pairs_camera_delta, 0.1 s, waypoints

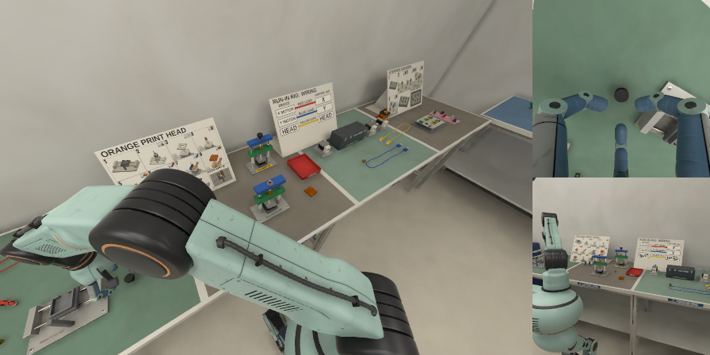R -437 291 535, 0 67 74, -87 36 -33, 41, tips 0 -29 132, 25 14 132, -25 14 132. Base. Head -31 48. Camera 652, 0 -67 -74

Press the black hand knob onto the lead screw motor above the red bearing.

position x=+1 y=+15 z=+17 rotation rx=-0.1 ry=-0.1 rz=+0.0 grip=-1 index index_x=+0 index_y=+0 index_z=+0 middle middle_x=+1 middle_y=+0 middle_z=+0 | base forward=+0 left=+1 turn_left=+0.0 | head pan=-0.3 tilt=+0.0
